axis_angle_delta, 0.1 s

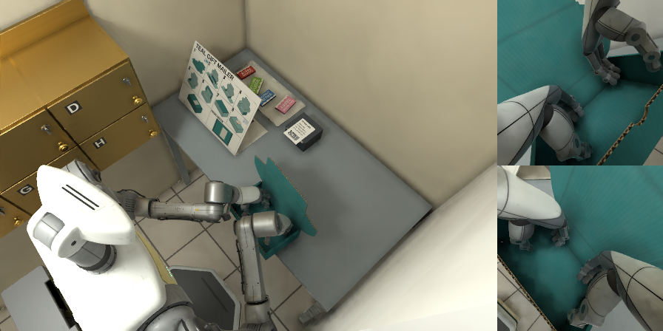R 479 -82 864, -28 -12 -95, 94 14 -30, 58, tips 13 14 134, 24 88 136, 6 89 135, -11 91 131. L 515 49 826, 12 -14 -98, -91 37 -17, 50, tips 13 -15 135, 24 -82 136, 6 -81 135, -11 -83 131. Base. Camera 184 -331 2146, 29 37 -89, 76 -64 -2

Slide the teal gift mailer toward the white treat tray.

right position: 0.8 0.6 -0.9; rotation: 0.50 -0.87 0.00 8.5; gripper: 5.1; thumb: 0.1 0.9 -0.2; index: 0.0 -0.6 0.0; middle: 0.0 -0.2 0.0; ring: 0.0 -0.7 0.0
left position: 0.1 -0.6 -0.2; rotation: -0.28 -0.95 -0.10 2.8; gripper: 4.8; thumb: 0.1 -0.3 0.0; index: 0.0 0.0 0.0; middle: 0.0 -0.1 0.0; ring: 0.0 0.0 0.0
base: 0.0 0.0 0.0
